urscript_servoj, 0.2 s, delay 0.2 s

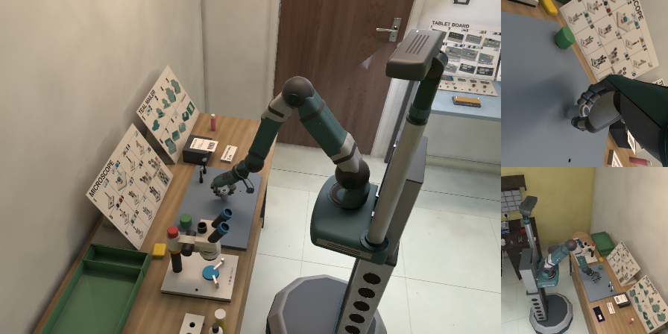R joints 1 34 130 -24 -24, 532 -9 66, 8 -25 -97, 95 31 0, 27, tips 15 25 124, 24 66 125, 6 67 125. Torso joints 660. Base. Camera 42 1157 1321, 23 -71 -66, -94 -34 4
servoj([0.0185, 0.5970, 2.2768, -0.4262, -0.4188])
rq_move(184)
set_thumb([0.015, 0.025, 0.124])
set_index([0.024, 0.066, 0.125])
set_middle([0.006, 0.067, 0.125])
set_torso([0.660])
set_base([0.000, 0.000, 0.0000])

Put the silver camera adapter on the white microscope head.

servoj([0.0182, 0.5817, 2.2814, -0.4162, -0.4186])
rq_move(226)
set_thumb([0.016, 0.038, 0.121])
set_index([0.023, 0.060, 0.124])
set_middle([0.006, 0.060, 0.123])
set_base([0.000, 0.000, -0.0006])
